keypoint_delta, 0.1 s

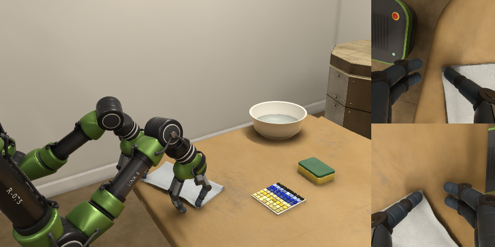R -30 635 832, -6 100 -7, -92 -8 -38, 30, tips 0 -24 145, 12 23 146, -12 23 147. L -194 634 981, -6 100 -7, 81 9 58, 30, tips 0 24 146, 12 -23 146, -12 -23 147. Camera 656, -3 43 90, 100 7 0

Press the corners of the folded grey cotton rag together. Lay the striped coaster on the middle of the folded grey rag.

R499503498505501502497500499t500500500i500500500m500500500 L499504499i500500500m500500500
